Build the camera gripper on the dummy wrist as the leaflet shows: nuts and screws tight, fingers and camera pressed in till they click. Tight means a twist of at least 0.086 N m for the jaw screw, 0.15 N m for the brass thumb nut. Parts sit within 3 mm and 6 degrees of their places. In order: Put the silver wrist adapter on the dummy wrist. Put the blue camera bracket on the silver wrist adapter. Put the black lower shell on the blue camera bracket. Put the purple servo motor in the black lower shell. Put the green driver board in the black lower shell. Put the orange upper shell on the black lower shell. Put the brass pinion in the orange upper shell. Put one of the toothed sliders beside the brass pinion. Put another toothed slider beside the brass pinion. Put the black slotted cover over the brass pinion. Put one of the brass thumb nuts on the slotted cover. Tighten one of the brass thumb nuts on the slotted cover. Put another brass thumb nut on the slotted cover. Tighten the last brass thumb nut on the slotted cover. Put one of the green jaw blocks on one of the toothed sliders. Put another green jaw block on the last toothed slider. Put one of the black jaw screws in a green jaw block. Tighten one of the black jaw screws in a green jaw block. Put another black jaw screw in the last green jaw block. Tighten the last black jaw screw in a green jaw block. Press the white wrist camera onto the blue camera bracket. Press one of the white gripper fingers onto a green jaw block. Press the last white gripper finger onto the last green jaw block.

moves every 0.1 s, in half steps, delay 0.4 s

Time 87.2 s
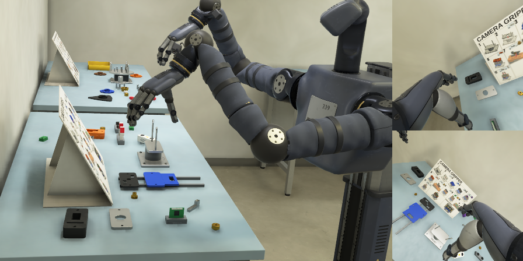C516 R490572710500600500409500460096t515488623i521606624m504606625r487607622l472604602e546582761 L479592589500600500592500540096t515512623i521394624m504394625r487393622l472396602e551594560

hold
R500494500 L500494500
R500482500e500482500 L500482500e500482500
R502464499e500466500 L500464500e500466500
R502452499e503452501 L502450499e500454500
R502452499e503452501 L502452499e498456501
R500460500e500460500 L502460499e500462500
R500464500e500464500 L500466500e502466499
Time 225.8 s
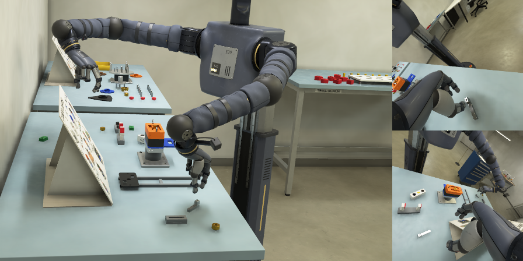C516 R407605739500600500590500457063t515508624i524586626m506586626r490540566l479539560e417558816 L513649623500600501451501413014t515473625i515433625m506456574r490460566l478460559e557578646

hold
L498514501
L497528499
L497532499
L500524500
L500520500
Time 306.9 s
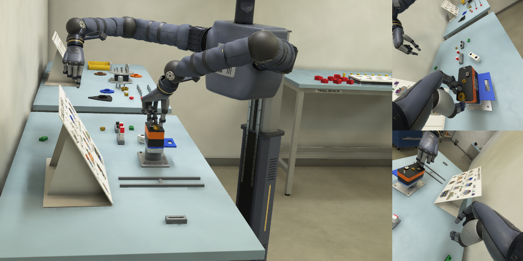C516 R397604750500600500519500402010t516529625i515565625m507544574r490540566l479539560e429558841 L474624706500600499568499427025t515473624i524433626m506433625r490459565l479461559e551547649

L499500498500444500500
L498500496500430500500e492540491
L497500499501414502500
L497498503499402503500e444532515
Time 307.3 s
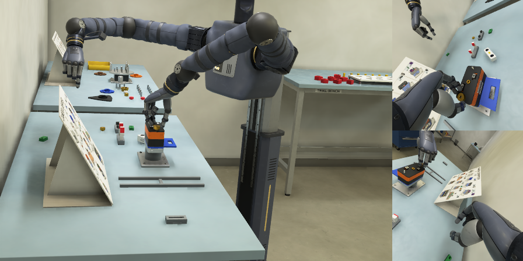C516 R397605750500600500519500402010t516529625i515565625m507544574r490540566l479539560e429558841 L475625707500600499589499455025t515473624i524433626m506433625r490460566l479461560e550535653

L497498503498392501500
L497500503500392500500e405514547
L498504501500398500500
L500506500497412499500
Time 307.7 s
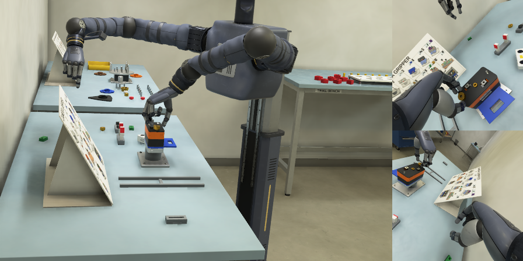C516 R397605750500600500519500402010t516529625i515565625m507544574r490540566l479539560e429558841 L475625707500600500600500509025t515473624i524433626m506433625r490460566l479461560e549544651

L503510501497430499500e441518540
L503512501499450498500
L501510502499468498500
L501506502500482500500
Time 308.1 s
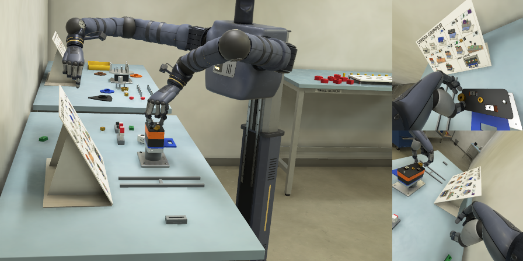C516 R397605750500600500519500402010t516529625i515565625m507544574r490540566l479539560e429558841 L474625707499600500566500575025t515473624i524433626m506433625r490460566l479461560e531549658

hold
hold
Lt500498500i500504500m500503500
Lt500496500i500506500m500505500
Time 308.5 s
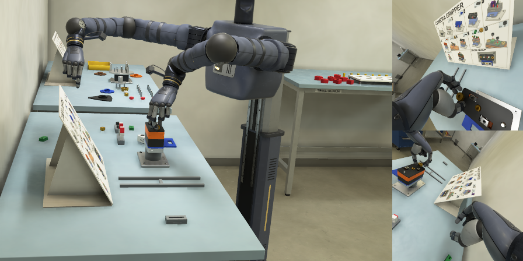C516 R397605750500600500519500402010t516529625i515565625m507544574r490540566l479539560e429558841 L474627707500600500539501592025t515473624i524433626m506433625r490460566l479461560e522553664

Li500506500m500505500
L500500500499504498500t500496500i500506500m500505500
L500500500499524498500t500497500i500501499m500500499
L502500499500550500500t500498500i500503499m500502499
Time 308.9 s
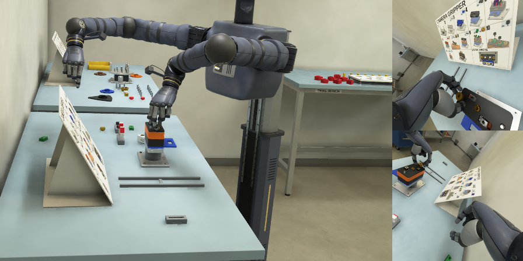C516 R397605750500600500519500402010t516529625i515565625m507544574r490540566l479539560e429558841 L474627707499600500537501593023t515472624i524435626m506434625r490460566l479461560e522553665

L502502499502580499500t500492498i499506498m500505498r500500498l500500498e558476458
L502500499502602499500t501486495i499509497m500509497r500500497
L504500498500612500500t501484494i498509497l501500497e596478444
L504500498500614500500t500483494i498509497m499509496r500500497
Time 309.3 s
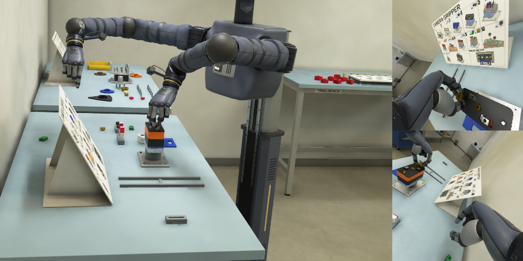C516 R396605750500600500519500402010t516529625i515565625m507544574r490540566l479539560e429558841 L474627707500600499548501588017t516469624i524438626m506437625r490460566l479461560e523553664

L502500499500610500500m499509497r500500497l501499497e582470467
L504500498502602499500
L501500497503584501500r500500497l500500498e530462498
L501500497503568501500t500485495l500500498e509464507
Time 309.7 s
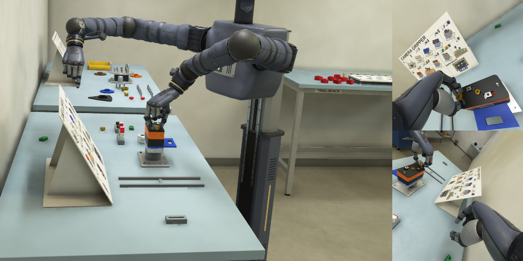C516 R397605750500600500519500402010t516529625i515565625m507544574r490540566l479539560e429558841 L475627707501600499595500532014t517468624i524440625m507438625r490460563l479461557e538548655

L501500497502556499500r500499497l500500498e492460517
L498500496500546500500e494488507
L498500496500542500500r500499498l500499498e507536486
L498500496500548500500e516584471
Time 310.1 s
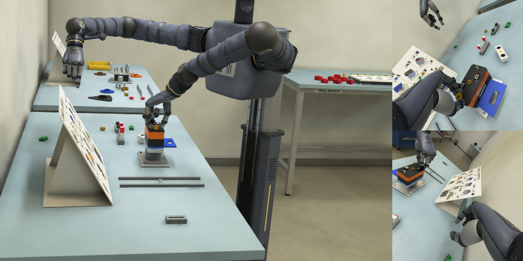C516 R397604750500600500518500402010t516529625i515565625m507544574r490540566l479539560e429558841 L475627707500600499593500464013t516468624i524440625m506439625r490460560l479460554e550541651

L498500496502558499500
L498500496502572499500t499484495r499499499l500499499e493592488
L498500496499588498500
L497500497499602498500
